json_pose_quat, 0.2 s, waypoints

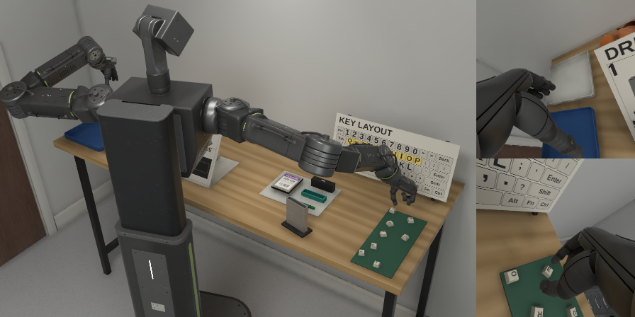R 195 -708 66, 0 1 -100, 29 -96 -1, 16, tips 13 19 104, 13 60 106, 5 37 62, -8 34 55, -18 33 50. L 396 382 276, 0 0 -100, -98 -18 0, 81, tips 13 10 103, 18 -89 104, 3 -90 105, -11 -90 102, -24 -88 86. Base. Camera -1190 -652 1096, 79 27 -54, 30 -95 -5
{"right": {"position": [0.195, -0.708, 0.066], "rotation": [0.005, -0.989, -0.145, -0.001], "gripper": 0.016, "thumb": [0.013, 0.019, 0.104], "index": [0.013, 0.060, 0.106], "middle": [0.005, 0.037, 0.062], "ring": [-0.008, 0.034, 0.055], "little": [-0.018, 0.033, 0.050]}, "left": {"position": [0.396, 0.382, 0.276], "rotation": [0.001, -0.767, 0.642, 0.000], "gripper": 0.081, "thumb": [0.013, 0.010, 0.103], "index": [0.018, -0.089, 0.104], "middle": [0.003, -0.090, 0.105], "ring": [-0.011, -0.090, 0.102], "little": [-0.024, -0.088, 0.086]}, "base": [0.000, 0.000, 0.000]}

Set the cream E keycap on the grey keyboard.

{"right": {"position": [0.183, -0.740, 0.043], "rotation": [0.003, -0.992, -0.124, 0.003], "gripper": 0.017, "index": [0.013, 0.059, 0.106], "middle": [0.005, 0.037, 0.061], "ring": [-0.008, 0.034, 0.054], "little": [-0.018, 0.033, 0.049]}, "left": {"rotation": [0.000, -0.767, 0.642, 0.000]}}
